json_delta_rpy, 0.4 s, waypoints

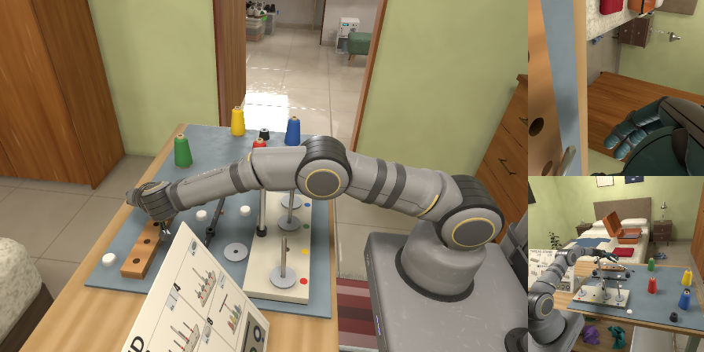R 704 -138 95, -5 -78 -62, 100 -6 0, 26, tips 13 20 104, 18 59 105, 3 58 105. Base. Camera 364 497 662, 8 -80 -59, -99 -11 3

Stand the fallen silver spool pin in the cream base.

{"arm": {"position": {"x": -1.5, "y": -26.5, "z": -44.0}, "thumb": {"thumb_x": 0.0, "thumb_y": 0.1, "thumb_z": 0.0}, "middle": {"middle_x": 0.0, "middle_y": 0.1, "middle_z": 0.0}}}
